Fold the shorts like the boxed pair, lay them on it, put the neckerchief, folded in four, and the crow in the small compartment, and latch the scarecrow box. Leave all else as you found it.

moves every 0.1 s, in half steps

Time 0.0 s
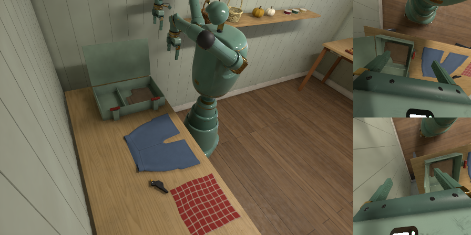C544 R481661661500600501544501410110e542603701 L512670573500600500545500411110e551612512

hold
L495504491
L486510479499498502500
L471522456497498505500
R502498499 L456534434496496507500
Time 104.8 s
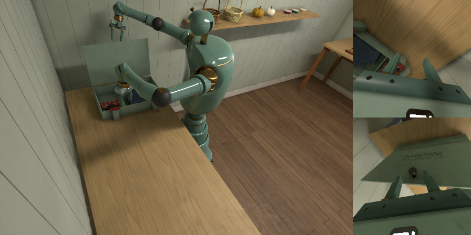C544 R408679624491585449587532538055e482650646 L447708487499600500448500414060e500652437

L502498499
hold
hold
hold
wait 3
R501502496
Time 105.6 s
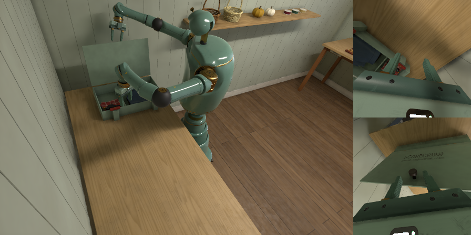C544 R408680623491585449587532538055e483651647 L447708487499600500448500414060e500652437

R499510490
R497522484
R499530482
R499532482
R499530484
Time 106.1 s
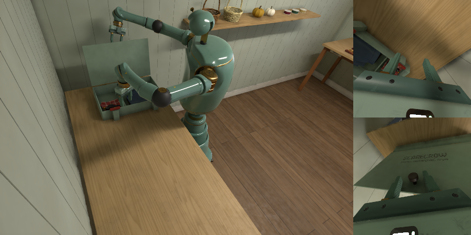C544 R407687619491585449587532538055e483655647 L447708487499600500448500414060e500652437

R499518488
hold
hold
R502498501500500500483
hold
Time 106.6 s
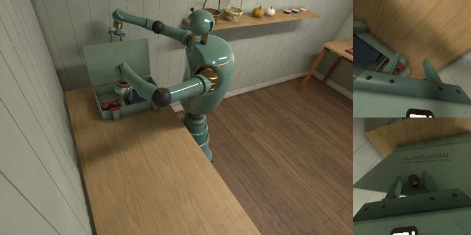C544 R407688618491585449587532538039e482656647 L447708487499600500448500414060e500652437

hold
hold
R502498499500500500486
hold
hold
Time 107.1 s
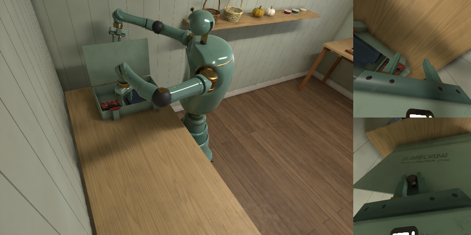C544 R407688618491585449587532538026e483656648 L447708487499600500448500414060e500652437

R500498500500500500492
hold
hold
hold
R510494483502498501500
R519490465506496500500
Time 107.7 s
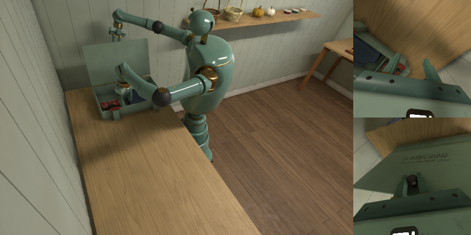C544 R407688617491586449587532538025e483656648 L447708487499600500448500414060e500652437

R531486443508492500500
R540486424512490499500
R546492414514490498500
R547498411513492496500
R548506413511494495500e492488486
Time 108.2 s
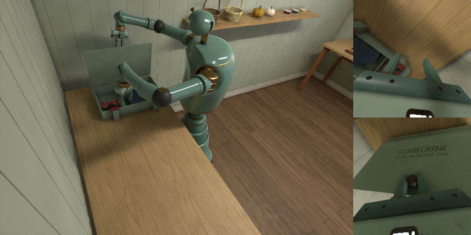C544 R416686600493590458584528547025e484656649 L448708487499600500448500414060e500652437

R546512414513494496500
R546520416513496496500
R547524418513496494500
R545532420513498494500
R544536423513498496500
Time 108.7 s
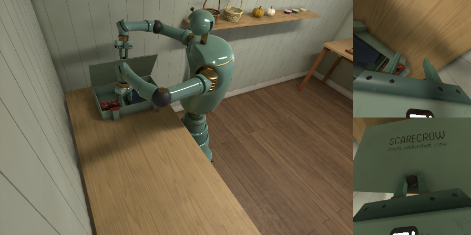C544 R429692576498596471583518553025e480654642 L447708487499600500448500414060e500652437

R543544425512500497500
R541550428511500495500
R539556432511502495500
R535560436512502497500
R533566440512504497500
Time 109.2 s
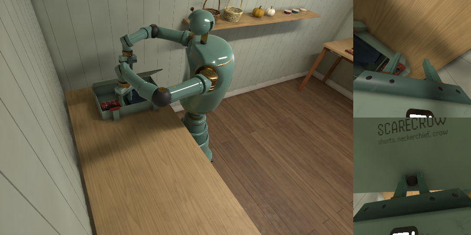C544 R439708557500598483583510554025e475658629 L447708487499600500448500414060e500652437

R530570445512504497500
R527576450510506497500
R524578455510506497500
R520578463510506499500
R518576470508506500500
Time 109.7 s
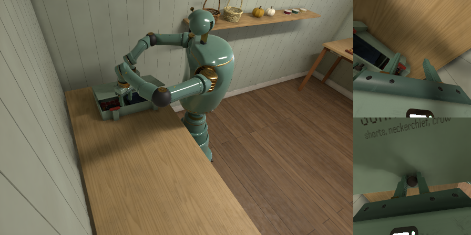C544 R445727546500600492585504552025e473668615 L447708487499600500448500414060e500652437

R515564479506506500500
R511550486504506501500
R509542489504504501500
R507538490502504501500
R508530491502504499500
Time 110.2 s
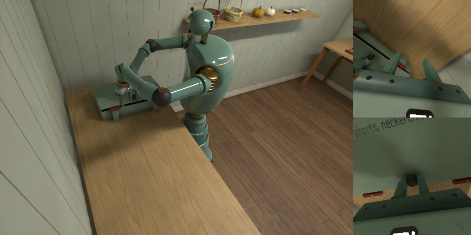C544 R447744541498600499587503548025e474675608 L447708487499600500448500414060e500652437

R507518494
R505506496
R505498496
hold
hold
R505498496499502498515
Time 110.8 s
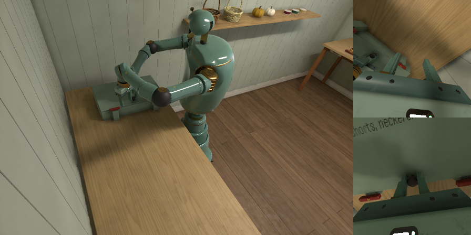C544 R448747541498600500588502547025e474677607 L447708487499600500448500414060e500652437

hold
R501494502500500500506 L497504503500504500500
R499492504e495488506 L484516511500512500500
R504476507500500500512 L465532523500524500511
R513450509 L446548535500538500500
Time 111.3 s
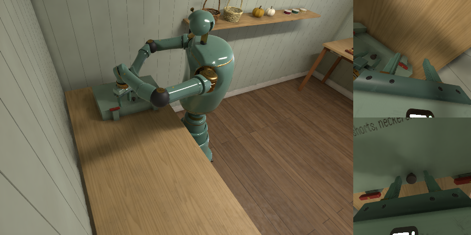C544 R449745541498600500588502547057e474675608 L444712489500600501441500419062e497655440

R534442511500500500511 L436558544498544501517
R563460515 L437562548498542501500
R584478517499500498511 L444558552501536502507
R597490518 L454552555501528502500
R606496519502500499511 L462546557499522502509
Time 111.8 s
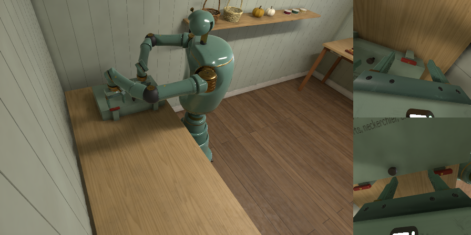C544 R466735544498600499588503547079e473667616 L428727502501600500417501445086e486667461

R608496519502500499500 L467540560499516502500
R594496516501500498504 L471532552501510504500
R568498513 L480522539
R542500509 L488512522501502502500
hold
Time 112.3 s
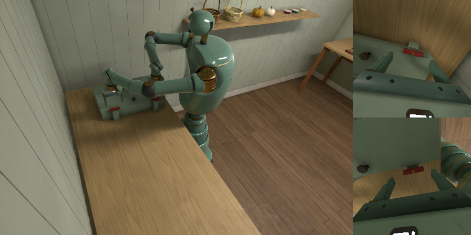C544 R486735548498600499588502547094e473665618 L421735513501600500412501452095e483672477

L499500502
R502500499 L500500500
hold
hold
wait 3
R502508499 L502506499
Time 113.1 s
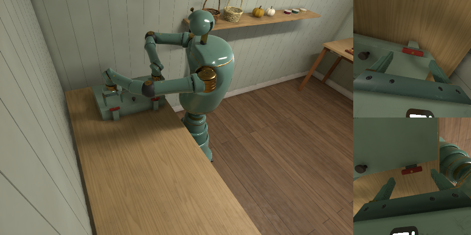C544 R487735548498600500588502547094e473665618 L421735513500600500412500452095e483672477

R502518499 L504516499
R501532498 L504532499
R501542496 L503542497
R501548498 L503546497
R501544498498500501487 L505544496500500500486
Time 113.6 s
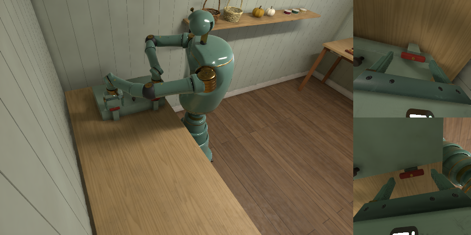C544 R487744548499600500588501547094e473672616 L422744513500600500412500452095e483677478

R502526499 L504526499
R500508500 L502508499
hold
R500500500500500500487 L502500499501500502487
L500498500
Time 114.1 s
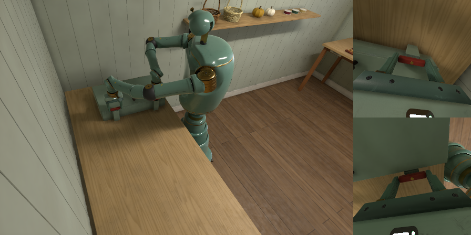C544 R487748548499600499588501547070e474675616 L422748512500600500412500452070e484679478

R498498499501498502493 L504498505500498500493
R498498499501480502500 L504498505499480498500
R498498499501456502500 L504498505500458500500
R498498499501436502500 L503498503500436500504
R498498499501422502500 L501498504500420500500e497488503
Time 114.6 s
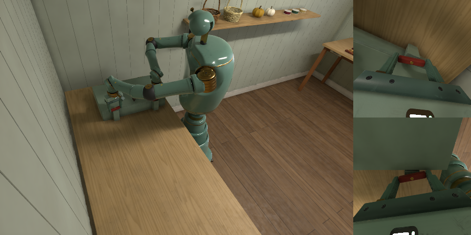C544 R487748548499600499576501565070e474675616 L422748512500600499424499435070e484679479

R498498499501414502500 L501498504500414500500e497488503
R498498499501412502500 L501498502500414500500e498492501
R498498499499414502500 L501498502500414500500e500492500
R498498499498416501504 L500498500501414502500e498492501
R498498499498416501500e506516507 L500498500501416502500e500492500
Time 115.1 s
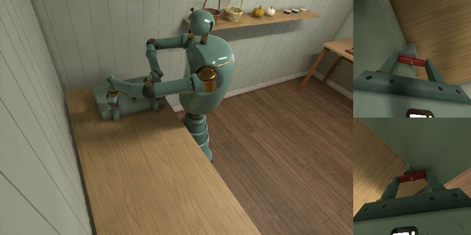C544 R488748547500600499500501600070e475678617 L422748513500600500502499400070e483676479

R498498499498418501500e504516505 L499498498500420500500e498494499
R498498499499436502500e501510504 L499498496500438500500e497496497
R498498499499460502500e503506503 L499498496500460500500e499496498
R498498499498480501500 L501498496498480501500
L501498496
